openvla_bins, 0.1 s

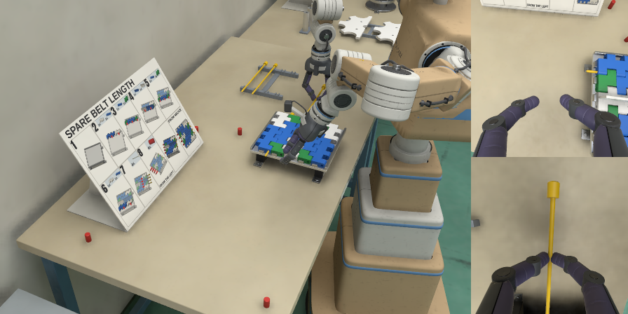R 266 -197 1734, 1 79 62, 91 25 -33, 0, tips 0 -8 145, 0 9 146. L 130 -7 1358, -48 61 63, 25 -59 76, 28, tips 0 22 146, 0 -22 146. Base. Camera 1830, 0 -79 -61

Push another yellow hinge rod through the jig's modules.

127 129 126 127 128 128 0 128 128 128 128 128 128 128 128 128 128 128 128 56 128 128 128 128 128 128 128 128 128
